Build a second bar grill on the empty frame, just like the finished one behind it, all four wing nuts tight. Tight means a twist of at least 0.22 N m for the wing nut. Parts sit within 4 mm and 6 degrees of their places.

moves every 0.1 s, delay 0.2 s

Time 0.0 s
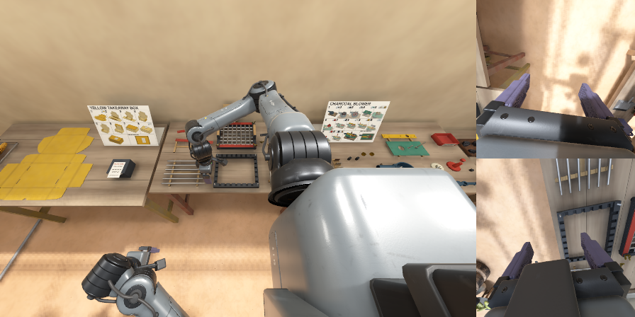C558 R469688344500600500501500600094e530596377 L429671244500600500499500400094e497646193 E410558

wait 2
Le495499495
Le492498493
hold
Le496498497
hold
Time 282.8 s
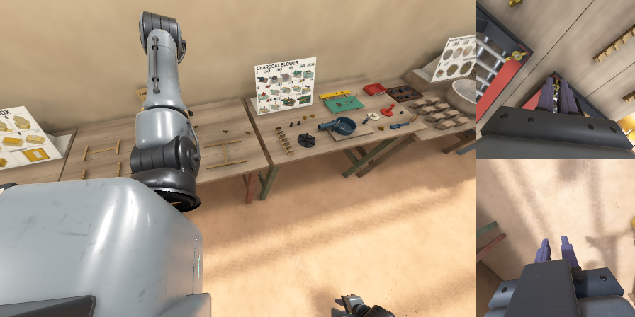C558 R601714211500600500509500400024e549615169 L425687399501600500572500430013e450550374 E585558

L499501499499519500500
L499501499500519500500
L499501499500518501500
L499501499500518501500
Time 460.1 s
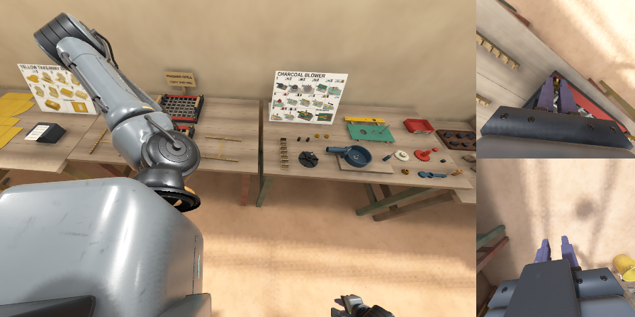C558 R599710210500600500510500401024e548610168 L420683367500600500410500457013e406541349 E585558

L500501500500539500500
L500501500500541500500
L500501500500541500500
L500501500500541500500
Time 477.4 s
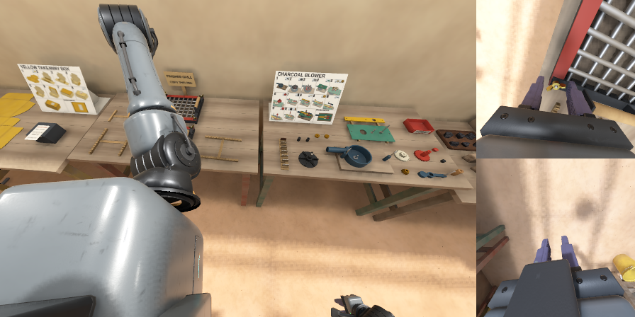C558 R599710210500600500510500401024e548610168 L419683367500600500478500598044e431539365 E585558

L500500500500446500500e482500491
L500501500500447500500e481501490
L500500500500447500500
L500500500500447500500
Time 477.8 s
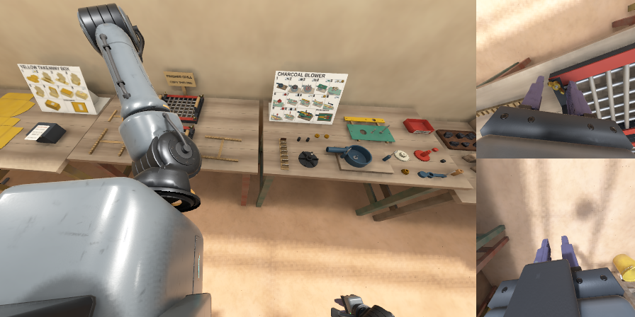C558 R599710210500600500510500401024e548610168 L420683367500600500419500559044e423538361 E585558

L500500500500450500500
L500500500500453500500
L500499500500463500500e477505484
L500500500500482500500e482504488
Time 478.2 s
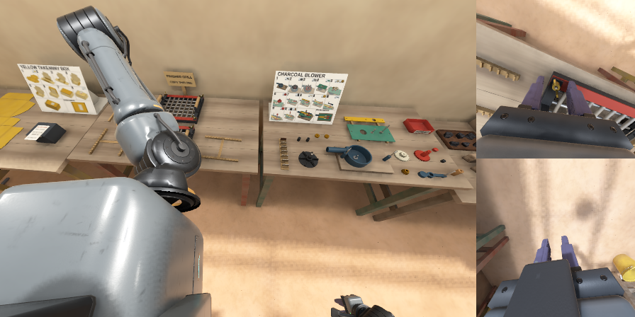C558 R599710210500600500510500401024e548610168 L420683367500600500403500475044e415539356 E585558

hold
L500500500500500500500
L501500500500500500460
L500500500500500500460
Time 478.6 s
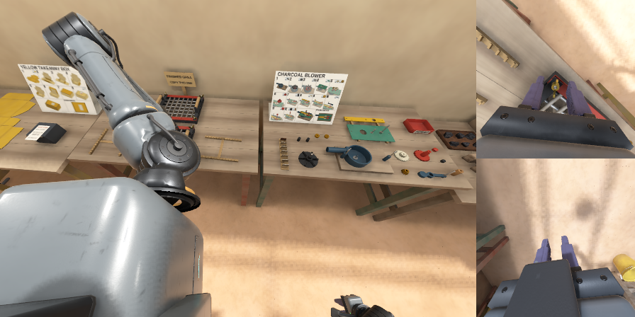C558 R599710210500600500510500401024e548610168 L420684367500600500412500452044e409541352 E585558

L500500500500500500460
hold
L500500500500500500470
hold
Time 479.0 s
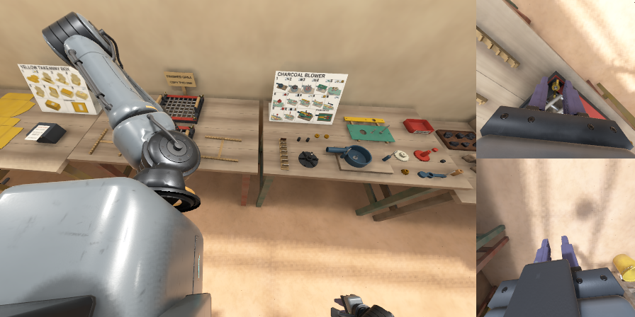C558 R599710210500600500510500401024e548610168 L420684367500600500412500452023e409541352 E585558

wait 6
L501500501
hold
hold
L501500501500522500500
L501500501500544500500
L501500501500551500500
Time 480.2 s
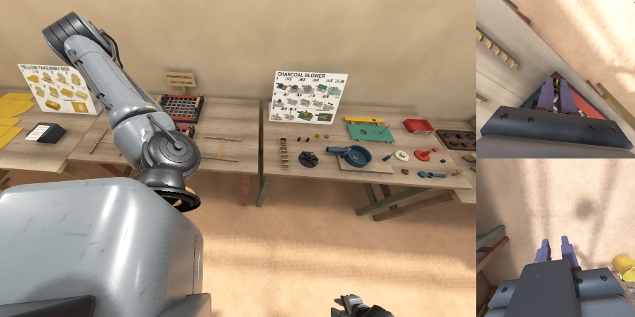C558 R599710210500600500510500401024e548610168 L420684367500600500412500452013e409541352 E585558

L501500501500551500500
L502500501500552500500
L502500501500552500500
L502500501500551500500
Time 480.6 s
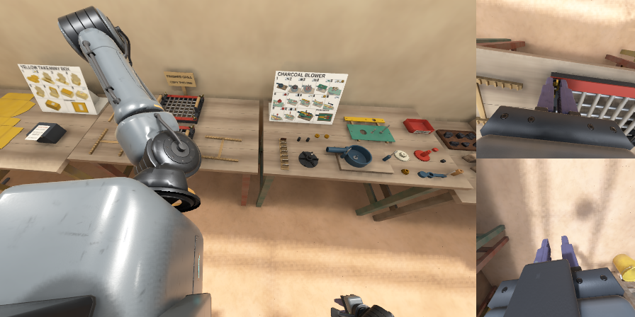C558 R599710210500600500510500401024e548610168 L419684367500600500402500521013e417539357 E585558

L503500501500551500500e516500509
L503500501500552500500e516501508
L503500501500552500500e517501508
L503500500500552500500e517502508
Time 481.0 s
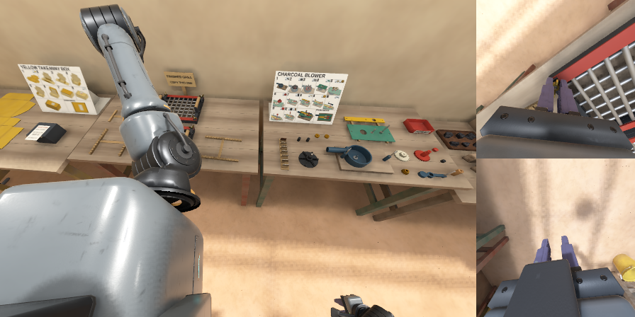C558 R599710210500600500510500401024e548610168 L419684367500600500445500584013e425539362 E585558

L503500500499552499500e516502508
L503500500499552499500e515502507
L503500500500551500500e514502506
L502500499500551500500e513502506
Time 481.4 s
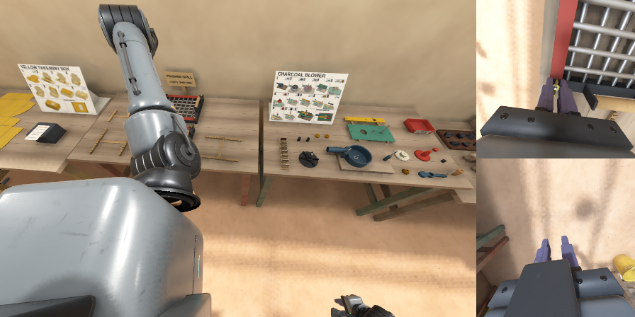C558 R599710210500600500510500401024e548610168 L419683367500600500521500598013e432539365 E585558

L502500499499552499500e513503505
L502500499499552499500e512503505
L502499498500552500500e511502504
L502499498500551500500e511502504
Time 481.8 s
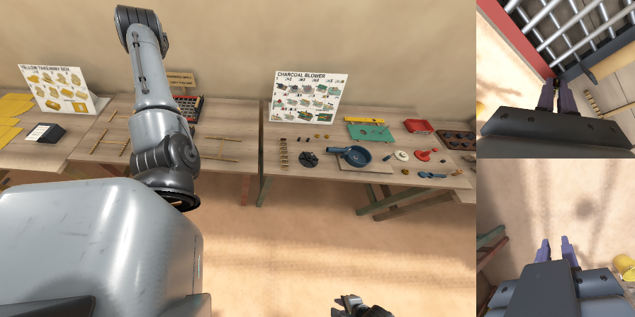C558 R599710210500600500510500401024e548610168 L419684368499600500578500563013e438541368 E585558

L501499498499551500500e510503503
L501500498499552500500e510503503
L501500498499552500500e509503503
L501500498499551500500e508502503
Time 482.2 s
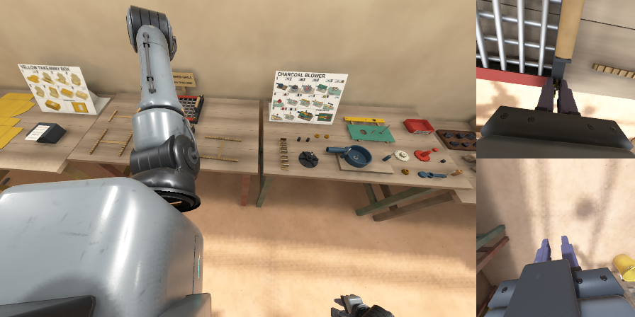C558 R599710210500600500510500401024e548610168 L419684368500600501598500480013e442542370 E585558

L501500498499551500500
L500500498499552500500
L500500499499552500500
L500500499499551500500
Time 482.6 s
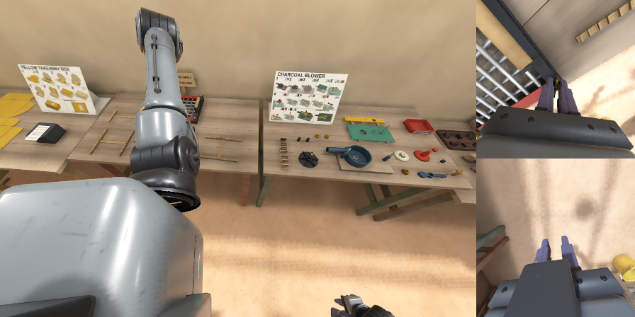C558 R599710210500600500510500401024e548610168 L420684368500600500555500417013e446544371 E585558

L500499499500551500500
L500499500500552500500
L500499500500552500500e504501501
L500499500500551500500e503500500
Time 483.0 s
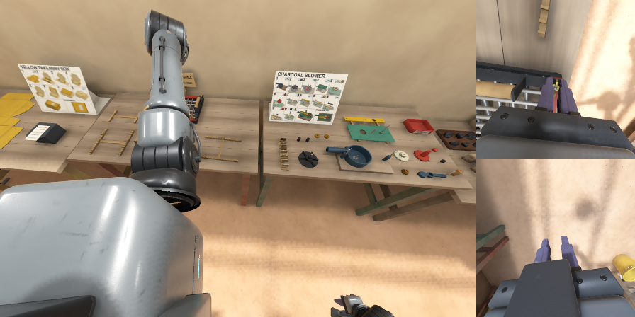C558 R599710210500600500510500401024e548610168 L420684368500600500490500401013e450545372 E585558

L500499501500548500500e504501500
L500499501500530500500
hold
hold
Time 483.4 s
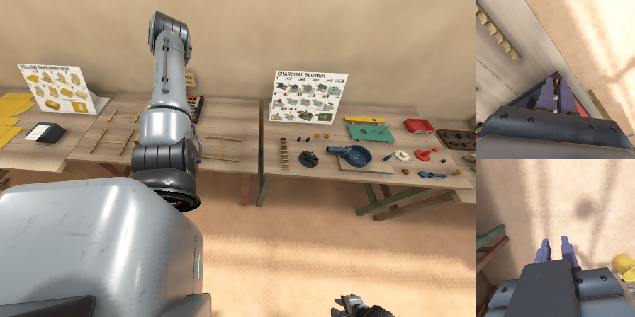C558 R599710210500600500510500401024e548610168 L420683367500600500418500443013e452546372 E585558

hold
L500499501500500500531
hold
hold
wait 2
